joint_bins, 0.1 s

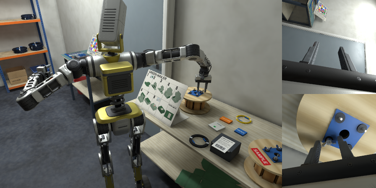R joints 68 134 -107 89 109 -59 -25, 7 -659 946, 0 0 -100, 47 88 0, 43. L joints -52 57 47 120 -26 20 5, 418 394 1129, 91 -41 0, 0 0 100, 50. Torso joints 478. Base. Camera -1119 223 1620, 84 -29 -46, -34 -94 -2

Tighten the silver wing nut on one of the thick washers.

128 128 128 128 128 128 128 99 128 128 128 128 128 128 128 116 128 128 128 128
